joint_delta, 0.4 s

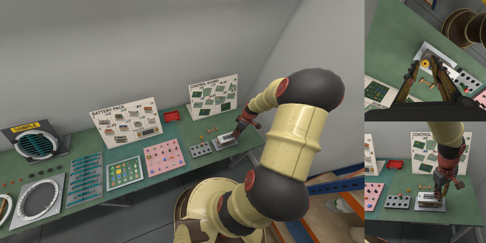R joints 26 11 37 99 0 32 -78, 480 -213 121, 0 0 -100, -79 61 0, 34. Torso joints 262. Base. Camera 48 185 941, 55 -3 -83, -5 -100 0

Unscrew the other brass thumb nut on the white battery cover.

R499501501499496501992500 B500500500
